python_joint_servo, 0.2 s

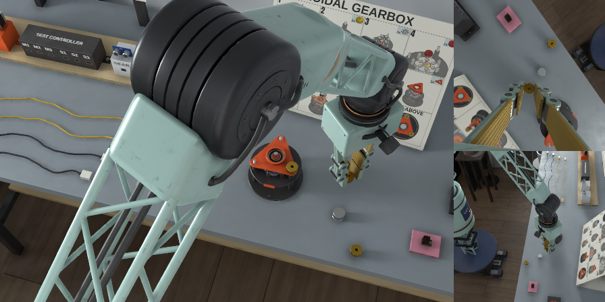R joints 24 44 95 -1 41 -68, 783 -344 115, 0 -1 -100, -69 72 -1, 24. Torso joints 165. Camera 158 -328 1204, 48 19 -86, 29 -96 -6
arm.servo_j([0.425, 0.768, 1.658, -0.013, 0.709, -1.180])
arm.gripper.move(0.024)
torso.move(0.165)

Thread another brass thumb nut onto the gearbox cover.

arm.servo_j([0.392, 0.756, 1.654, -0.002, 0.731, -1.486])
arm.gripper.move(0.012)
